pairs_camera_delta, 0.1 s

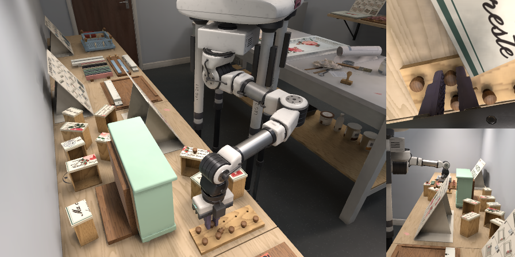R 56 290 807, 0 83 55, 90 -24 37, 16. Base. Camera 718, 0 -83 -55

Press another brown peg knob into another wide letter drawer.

position x=+0 y=-3 z=-1 rotation rx=+0.0 ry=+0.0 rz=-0.1 grip=-16
